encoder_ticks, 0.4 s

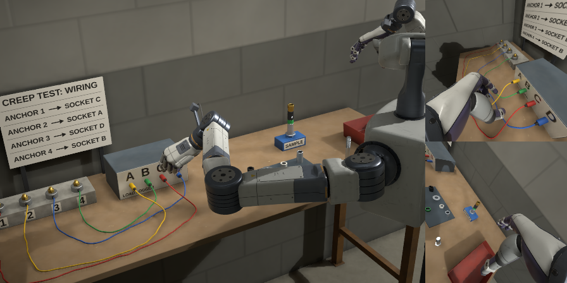R joints 14 85 40 113 93 -107 21, 368 -459 359, 0 0 -100, 100 0 0, 96, tips 15 -12 123, 21 106 124, 4 106 125, -13 107 122, -28 104 102. L joints 84 40 -81 92 40 -89 125, 700 241 155, 46 -21 -87, -41 -91 0, 23, tips 14 -20 125, 15 -73 126, 6 -43 74, -10 -40 66, -21 -39 59. Torso joints 653. Base. Camera -395 1374 1022, 57 -69 -45, -79 -62 -4
2204,3015,2508,3337,3101,826,2287,96,15,-12,123,21,106,124,4,106,125,-13,107,122,-28,104,102,3001,2503,1131,3096,2498,1035,3475,23,14,-20,125,15,-73,126,6,-43,74,-10,-40,66,-21,-39,59,653,0,0,2048

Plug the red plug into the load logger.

done
